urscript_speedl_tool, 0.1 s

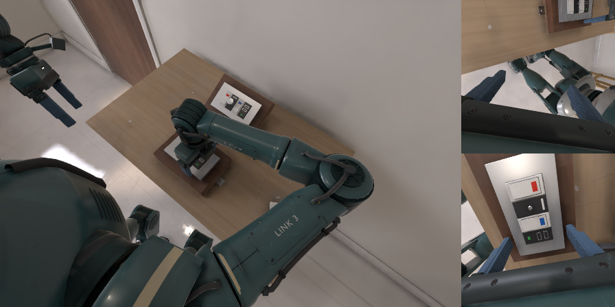R -74 578 262, 0 100 0, 62 0 79, 96. L -394 458 338, 38 87 -32, 39 -47 -80, 110. Base. Camera 647, 2 90 44, 100 -2 0

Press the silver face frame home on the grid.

speedl(in_tool([0.038, -0.001, 0.000, 0.00, 0.00, 0.00]), a=5) # right
rq_move(33) # right
speedl(in_tool([0.000, 0.000, 0.000, 0.00, 0.00, 0.00]), a=5) # left
rq_move(0) # left
set_base([0.000, 0.000, 0.00])
